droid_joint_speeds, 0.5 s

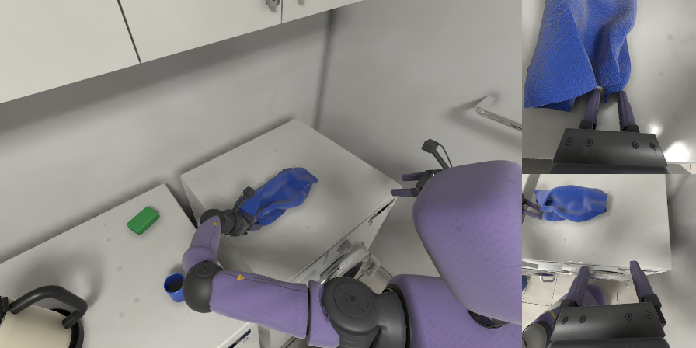R joints 90 49 -71 115 -99 55 13, 418 -28 171, 44 63 -64, 82 -57 1, 60. L joints 86 91 -105 83 -36 47 -84, 355 370 16, 50 -50 -70, -71 -71 0, 26. Torso joints 314. Camera -95 271 707, 69 11 -72, 13 -99 -3

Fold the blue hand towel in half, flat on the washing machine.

[0.00, 0.00, 0.00, 0.00, 0.00, 0.00, 0.00, 0.12, -0.02, -0.02, -0.01, -0.03, 0.03, -0.01, -0.03, 0.77, 0.000]
